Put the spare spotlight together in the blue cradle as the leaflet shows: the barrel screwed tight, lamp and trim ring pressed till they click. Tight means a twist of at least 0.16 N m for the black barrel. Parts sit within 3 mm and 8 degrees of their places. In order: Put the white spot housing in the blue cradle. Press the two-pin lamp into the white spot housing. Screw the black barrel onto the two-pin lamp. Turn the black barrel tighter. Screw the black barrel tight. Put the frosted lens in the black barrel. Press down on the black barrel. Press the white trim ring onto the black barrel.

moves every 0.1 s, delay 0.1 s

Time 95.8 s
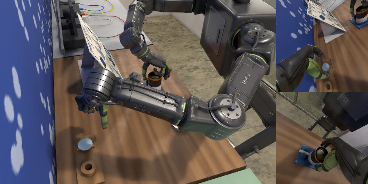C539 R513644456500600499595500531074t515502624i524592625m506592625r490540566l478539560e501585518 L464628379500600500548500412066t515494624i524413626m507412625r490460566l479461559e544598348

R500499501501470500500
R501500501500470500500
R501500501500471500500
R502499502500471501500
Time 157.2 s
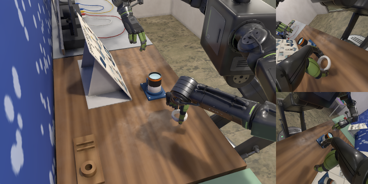C539 R493630505500600500559500419076t514501624i523592625m506593625r490540566l478539559e525577578 L532648408500600499499499400052t515488624i523421626m506421625r490458556l478458551e583593333

L494480517500493500500
L493482519500492500500e484502502
L492483522501490500500e482503503
L490484524501488501500
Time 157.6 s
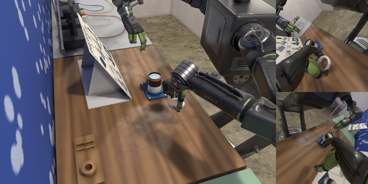C539 R493630505500600500559500419076t514501624i523592625m506593625r490540566l478539559e525577578 L529641415501600500511500401052t515488624i523421626m506421625r490458556l478458551e577595334

L491485525500487500500
L490485526500487500500
L489487527500486500500
L489491527500486500500
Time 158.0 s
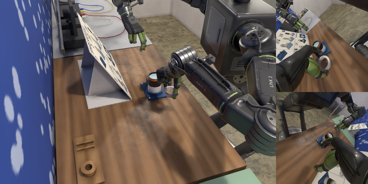C539 R493630505500600500559500419076t514501624i523592625m506593625r490540566l478539559e525577578 L524636427501600500530500405052t515488624i523421626m506421625r490458556l478458551e564599338

L490494528500486501500
L491495528500486501500
L491496528500487500500
L490496528500487500500
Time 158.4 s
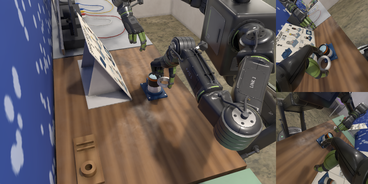C539 R493630505500600500559500419076t514501624i523592625m506593625r490540566l478539559e525577578 L519634439500600500549500413052t515488624i523421626m506421625r490458556l478458551e549603346

L490497529500486500500
L490497528500487501500
L491498526500489501500
L493502521500492500500
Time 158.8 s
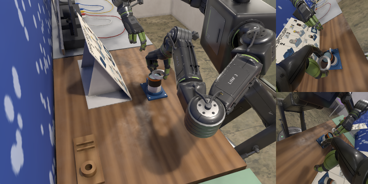C539 R493630505500600500559500419076t514501624i523592625m506593625r490540566l478539559e525577578 L515633451500600500564500423052t515488624i523421626m506421625r490458556l478458551e534606359

L495507516500495500500
L497508511501497500500
L498506507501498501500
L500503503
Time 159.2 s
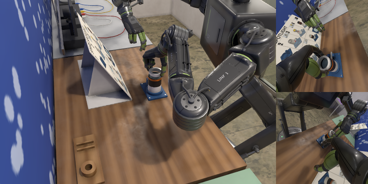C539 R493630505500600500559500419076t514501624i523592625m506593625r490540566l478539559e525577578 L513636456500600500569500427052t515488624i523421626m506421625r490458556l478458551e529609364

hold
hold
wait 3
L501500499
L501500498
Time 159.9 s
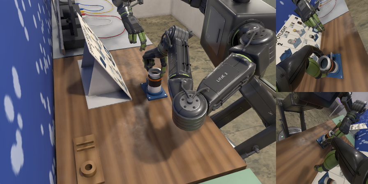C539 R493630505500600500559500419076t514501624i523592625m506593625r490540566l478539559e525577578 L513637456500600500569500427052t515488624i523421626m506421625r490458556l478458551e529609365

hold
Lt500482498r500499500
hold
hold
